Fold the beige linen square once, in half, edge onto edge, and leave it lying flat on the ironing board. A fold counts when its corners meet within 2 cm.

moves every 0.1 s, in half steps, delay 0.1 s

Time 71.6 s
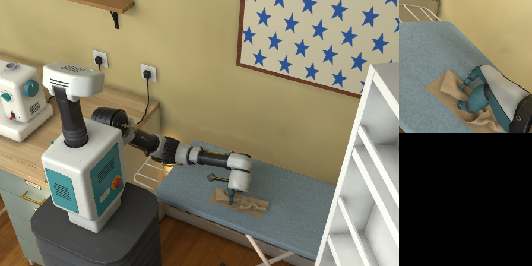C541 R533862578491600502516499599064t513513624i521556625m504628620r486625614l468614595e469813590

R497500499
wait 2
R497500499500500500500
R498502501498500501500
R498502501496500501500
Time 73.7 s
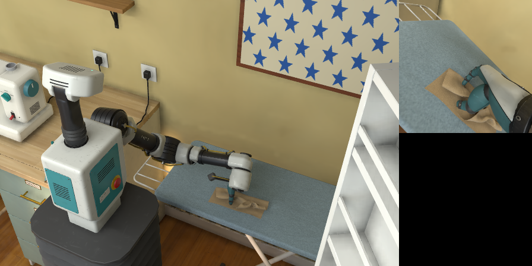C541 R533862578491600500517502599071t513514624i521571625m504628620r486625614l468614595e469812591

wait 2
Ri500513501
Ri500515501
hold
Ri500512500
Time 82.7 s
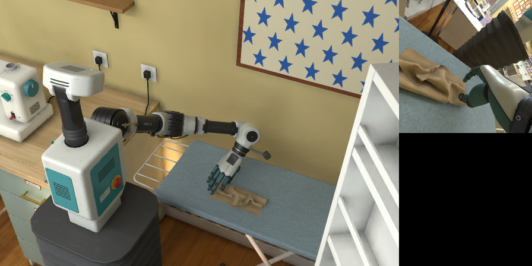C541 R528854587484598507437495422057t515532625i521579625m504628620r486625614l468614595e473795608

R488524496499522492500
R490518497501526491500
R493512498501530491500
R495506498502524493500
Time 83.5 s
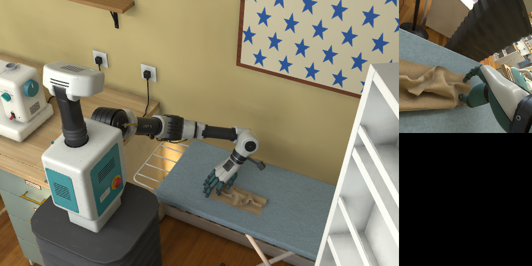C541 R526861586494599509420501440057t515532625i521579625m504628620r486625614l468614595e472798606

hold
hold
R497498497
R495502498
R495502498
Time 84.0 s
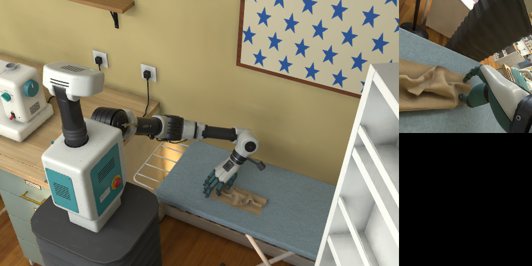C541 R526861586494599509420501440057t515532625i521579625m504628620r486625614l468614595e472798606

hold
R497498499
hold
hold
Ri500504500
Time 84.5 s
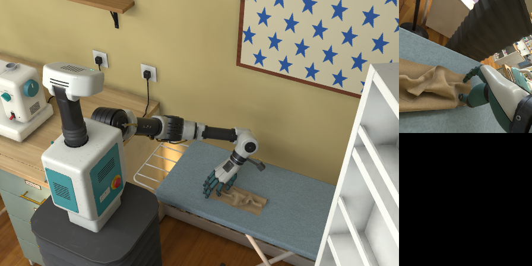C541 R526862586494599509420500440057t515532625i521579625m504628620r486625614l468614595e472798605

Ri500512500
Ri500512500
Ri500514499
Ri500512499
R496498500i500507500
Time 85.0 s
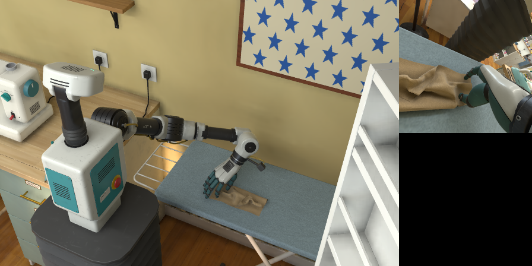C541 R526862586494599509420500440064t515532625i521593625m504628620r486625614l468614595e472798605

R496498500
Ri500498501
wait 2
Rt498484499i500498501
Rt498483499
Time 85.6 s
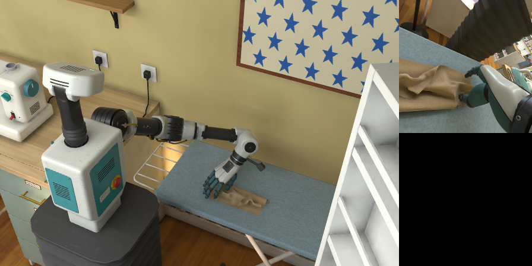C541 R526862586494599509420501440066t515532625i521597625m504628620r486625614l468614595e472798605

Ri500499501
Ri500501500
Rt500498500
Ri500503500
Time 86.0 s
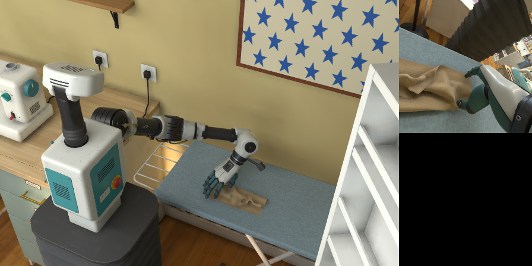C541 R526862586494599509420500440083t513515624i521597626m504628620r486625614l468614595e472798605

Ri500502500
Ri500503499
Ri500505498
Ri500505499
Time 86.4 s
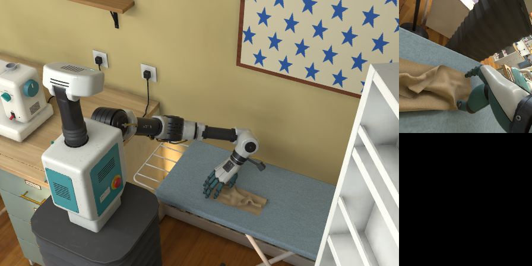C541 R526862586494599509420500440084t513515624i521599626m504628620r486625614l468614595e472798605

Ri500501500
Ri500499500
Ri500501500
Ri500501500
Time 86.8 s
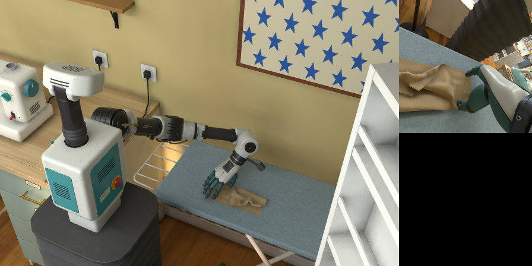C541 R526862586494599509420500440086t513515624i521602625m504628620r486625614l468614595e472798605

hold
hold
R497488499499486503500
R497478499498474507500
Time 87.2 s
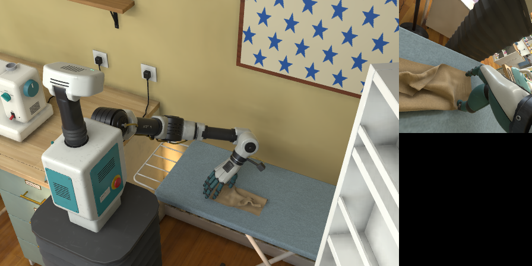C541 R526862586493599509420500439086t513515624i521603625m504628620r486625614l468614595e472798606

R500468500497466510500
R505464496498466511500
R512462493498468507500
R510474494501480502500
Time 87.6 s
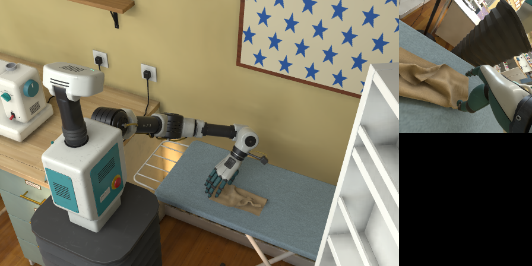C541 R527856586484599505437494423086t513515624i521603625m504628620r486625614l468614595e472796608

R503488497
R497496497500500500500
hold
hold
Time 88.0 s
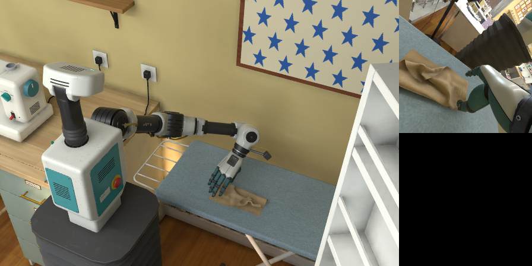C541 R529854585484599504442494419086t513515624i521603625m504628620r486625614l468614595e472795608

R504494494500488500500
R513492490503476501500
R521492488503472501500
R528490485504470499500
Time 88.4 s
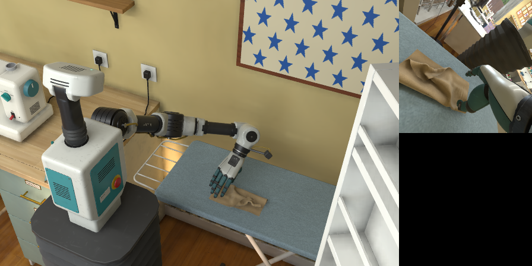C541 R531854584482598504451494413086t513515624i521603625m504628620r486625614l468614595e473795607

R534490483503468497500
R536488482502470495500
R536488482500470496500
R535488480500470496500
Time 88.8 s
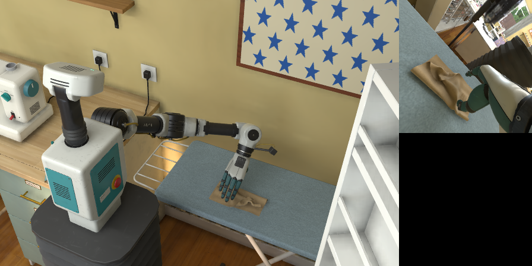C541 R539852580484599502471497404086t513515624i521603625m504628620r486625614l468614595e474796606

R532490483503470497500
R528490485503468497500
R523490487501470497500
R519492488501470497500
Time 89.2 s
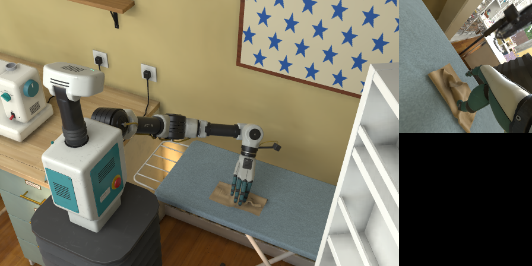C541 R546851577485599500493499400086t513515624i521603625m504628620r486625614l468614595e474796606

R513494490502472499500
R510494494502474499500
R505494496500482500500
hold
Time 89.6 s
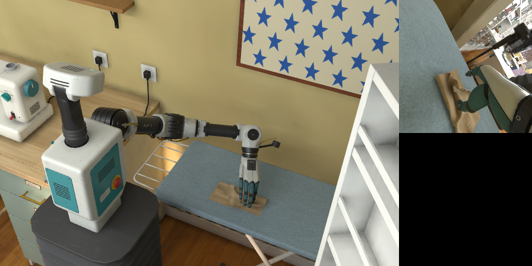C541 R550850575486599498512500401086t513515624i521603625m504628620r486625614l468614595e473796607

hold
R496496500
hold
R494496500
hold
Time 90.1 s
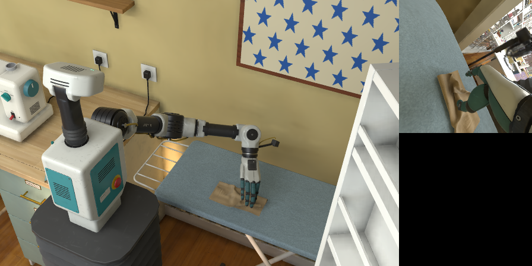C541 R549850575486599497514499401086t513515624i521603625m504628620r486625614l468614595e472796607

hold
hold
Rt501508500i501502499m500512493r498513491l496505495
Rt502521500i501490503
Ri502485504m500511494r498512491l497505495
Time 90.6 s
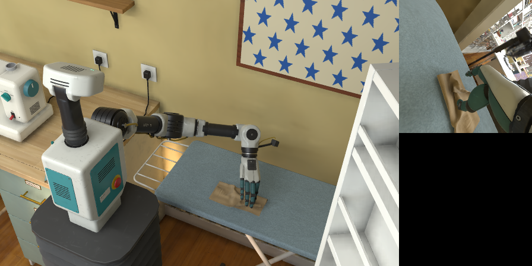C541 R549850575486599497514499401082t514522624i521600626m504637615r484635607l465617592e472796607

Ri503485503m500507495l499503496
Rt501504500i501485502m500506496
Rt500501500i500485501m500505497
Rt501501499i499485500m500503498
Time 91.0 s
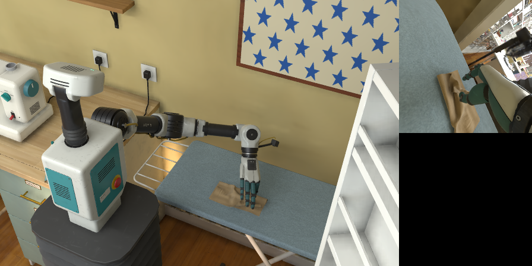C541 R549850575486599497514499401064t516535624i523580629m504646609r483640603l464620588e472796607

Rt500500499i499485499
Ri499485498
Rt500501500i499486498
Rt500502499i499489497
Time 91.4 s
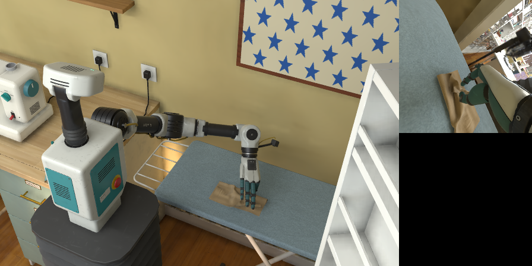C541 R549850575486599497514499401054t516535623i522562628m504647608r483640603l464620588e472796607

hold
Rt500501500
R498502501501500497500i500499500
R503514501502502495500t500499501i500499500
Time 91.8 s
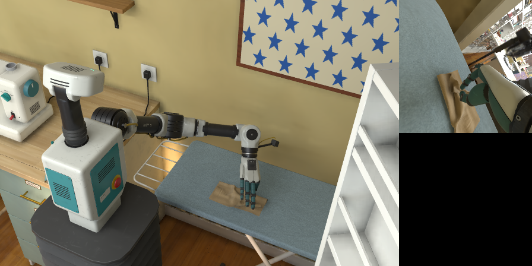C541 R550851575486599498514499401049t516537623i521555626m504647608r483640603l464620588e472796607

R507524502503504490500t500498501
R508522503502504489500t500497501
R503514503503504492500
R500506500
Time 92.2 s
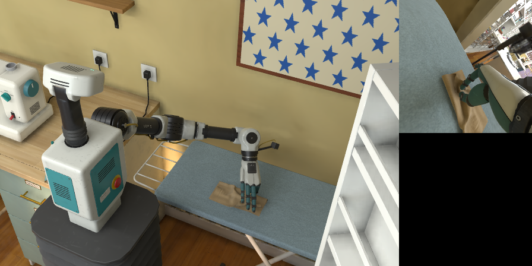C541 R552856576492600500511500401051t516535624i521554626m504647608r483640603l464620588e472798606

hold
hold
R496494500
hold
hold
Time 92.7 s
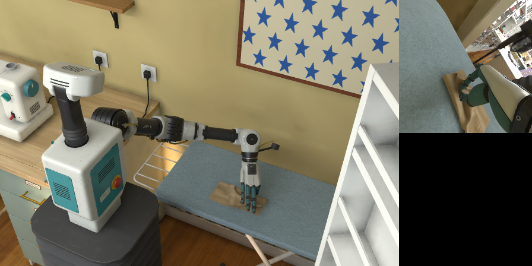C541 R552856576492600500511501401052t516534624i521554626m504647608r483640603l464620588e472798605

R496498500
R496504500
R496512500
R497514499
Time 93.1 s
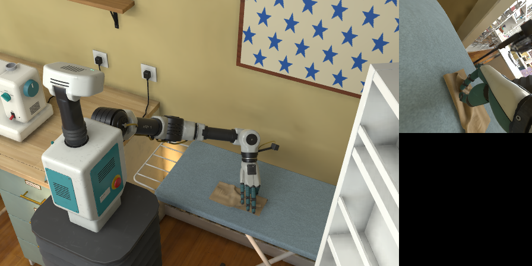C541 R552858576492600500511501401052t515534624i521554626m504647608r483640603l464620588e472799605

R497514499
R495512498
R495508498
R496504500
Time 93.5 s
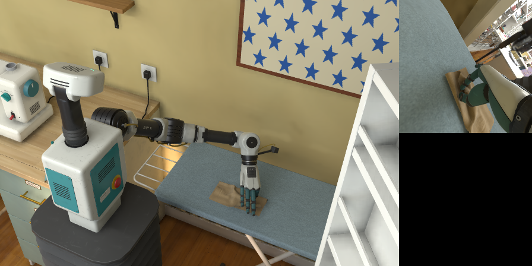C541 R552861576492600500511501401052t515534624i521554626m504647608r483640603l464620588e472800603

R497500499
R497500499
hold
R496498500
hold
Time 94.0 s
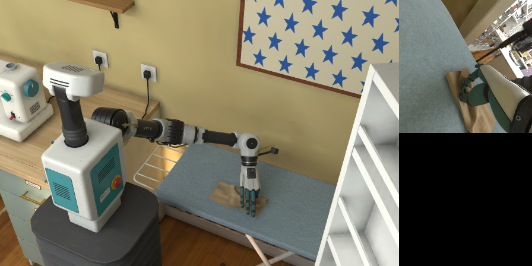C541 R552862576493600500511501401052t515534624i521554625m504647608r483640603l464620588e473800603

hold
Ri499507500
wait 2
Ri500507500
Ri500507500
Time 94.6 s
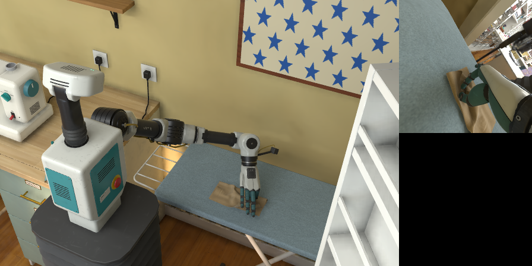C541 R552862576492600500511501401054t516534624i520558625m504647608r483640603l464620588e473800603

Ri500508500
Ri500510501
Ri501511501
Ri501512501
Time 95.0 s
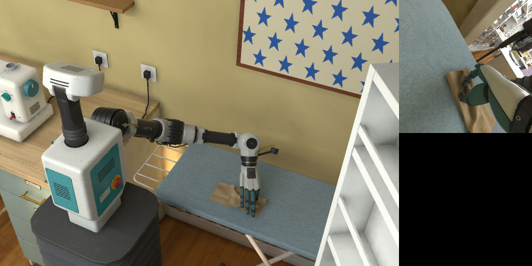C541 R552862576492600500511501401058t516534624i520567625m504647608r483640603l464620588e473800603

Ri501512501
Rt500501500i500511500
hold
hold
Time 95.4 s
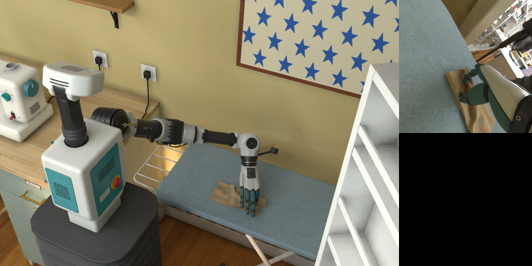C541 R552862576493600500511501401064t516534624i521579625m504647608r483640603l464620588e473800603

Rt500501499
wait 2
Rt500501499
Rt500502499
Ri500510500
hold
Ri500509500
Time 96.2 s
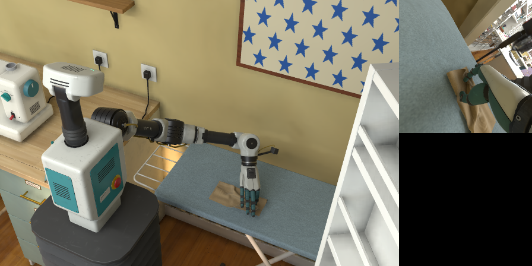C541 R552862576492600500511501401064t516538622i520585625m504647608r483640603l464620588e473800603

Ri500506500
Ri500505500
Ri500505500
Ri501505500
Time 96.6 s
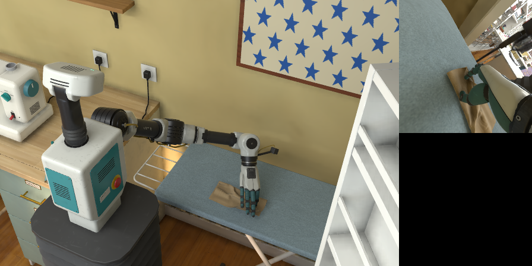C541 R552862576492600500511501401067t516538622i520593625m504647608r483640603l464620588e473800603

hold
Ri501504500
Ri500504500
Ri500504500
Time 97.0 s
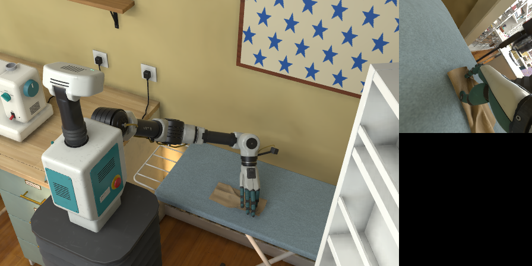C541 R552862576492600500511501401070t516538622i521597625m504647608r483640603l464620588e473800603

Ri500505499
Ri500506499
Rt501500500i500506499
Ri500505499
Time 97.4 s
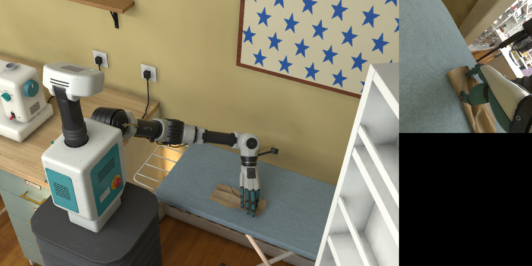C541 R552862576492600500511501401073t516538622i521604625m504647608r483640603l464620588e473800603

Ri500505498
hold
hold
hold
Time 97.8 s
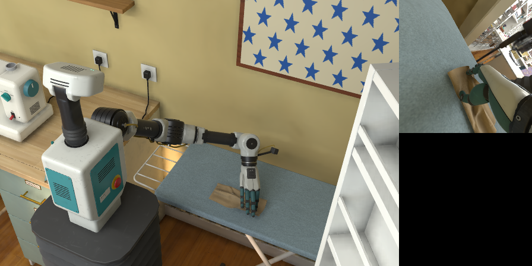C541 R552862576492600500511501401076t517538622i521610623m504647608r483640603l464620588e473800603

R496482501499508498500
R496468500500516496500
R498456490500518494500
R501454474498520494500t499499501
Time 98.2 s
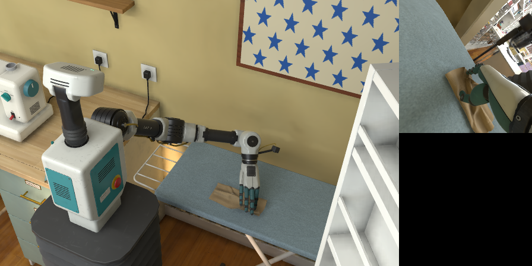C541 R552857576495600500502500400076t517538622i521610623m504647608r483640603l464620588e473799604

R505464464498520494500
R502482473
hold
hold
